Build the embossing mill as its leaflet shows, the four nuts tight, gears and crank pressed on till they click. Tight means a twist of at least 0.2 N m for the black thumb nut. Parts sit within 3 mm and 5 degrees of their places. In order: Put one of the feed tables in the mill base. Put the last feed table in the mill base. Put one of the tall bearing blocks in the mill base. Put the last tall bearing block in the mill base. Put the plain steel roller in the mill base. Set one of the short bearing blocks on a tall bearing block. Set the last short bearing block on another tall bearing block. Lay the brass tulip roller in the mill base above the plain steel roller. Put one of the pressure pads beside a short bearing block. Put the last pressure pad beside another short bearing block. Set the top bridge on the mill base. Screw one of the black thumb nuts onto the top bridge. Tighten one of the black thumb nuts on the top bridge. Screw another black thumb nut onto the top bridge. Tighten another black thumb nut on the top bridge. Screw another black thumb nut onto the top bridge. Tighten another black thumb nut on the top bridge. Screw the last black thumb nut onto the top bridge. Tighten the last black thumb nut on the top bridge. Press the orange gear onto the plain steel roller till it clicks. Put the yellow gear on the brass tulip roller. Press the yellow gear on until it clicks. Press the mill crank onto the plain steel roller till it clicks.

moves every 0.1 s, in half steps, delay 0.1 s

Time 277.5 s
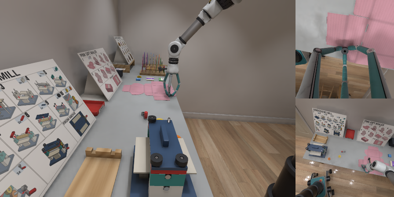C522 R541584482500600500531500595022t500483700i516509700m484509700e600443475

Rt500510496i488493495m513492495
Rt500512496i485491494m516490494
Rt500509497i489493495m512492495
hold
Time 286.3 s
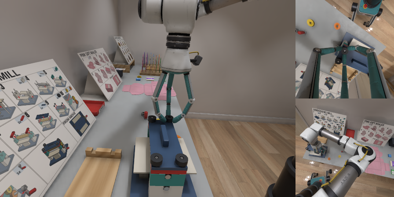C522 R520554350500600500500500400019t500484699i514508699m485507699e540470435

hold
Rt500510497i489492495m512492495
Rt500503499i496497499m504497499
R503500499500490500500t500499500i501500500m499500500
R503498499500452500500t500499500i501501500m498500500
R503498499500408500500t500498500i502501500m498500500
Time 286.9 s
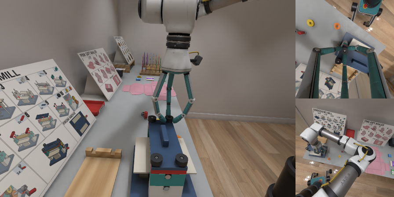C522 R520554350500600500502500400022t500483699i515509699m484509699e540470435

R503498499500374500500t500498500i502501500m498501500e498484504
R503498499500356500500t500495500i504502500m496503500
R503498499500350500500t500495500i504502500
R503498499500348500500m497502500
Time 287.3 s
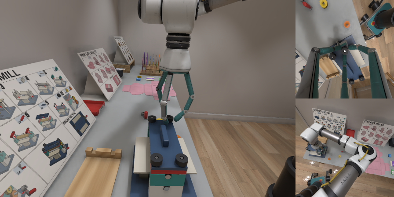C522 R520554350500600500563500422030t500479699i519511699m481510699e540469435

R501496498499348502500m499501500
R504496497499348502500e497486501
R504496497499346502500m500501500
R504496497502346501500
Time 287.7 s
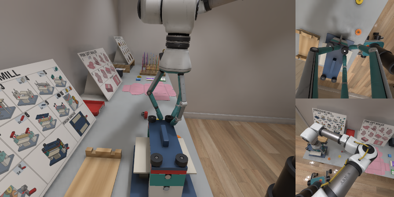C522 R520554350500600500600500493035t500476699i521512699m479512699e539467435

R503498499502346501500
R501498498500348500500e496482503
R503498499500348500500
R503496499500348500500
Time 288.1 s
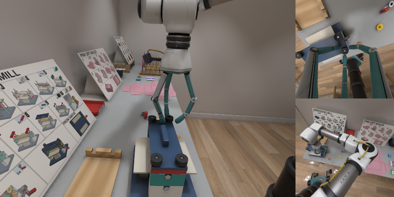C522 R520554350500600500572500569035t500476699i521512699m479512699e538465435

R503498499500346500500
R503498499500346500500
R503498499500346500500
R503496499500348500500e500486504
